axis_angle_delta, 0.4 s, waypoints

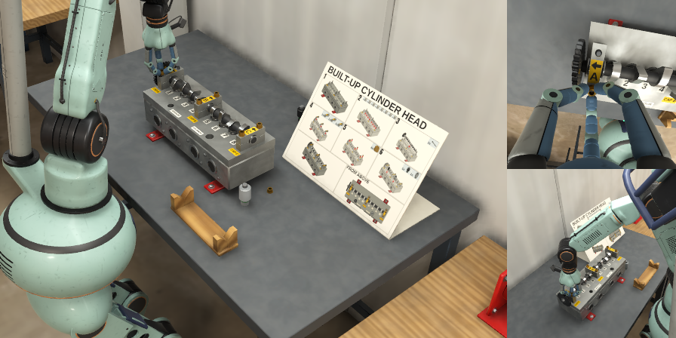R 363 276 1011, 3 5 -100, -35 -93 -6, 10, tips 0 -13 147, 12 6 147, -11 6 147. Base. Camera -476 -1208 1988, 49 61 -62, 79 -62 1

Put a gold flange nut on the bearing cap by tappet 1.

position: 0.0 0.0 0.5; rotation: -0.02 -0.05 1.00 40.0; gripper: 1.6; thumb: 0.0 -0.3 0.0; index: 0.2 0.2 0.0; middle: -0.2 0.0 -0.1
base: 0.0 0.0 0.0
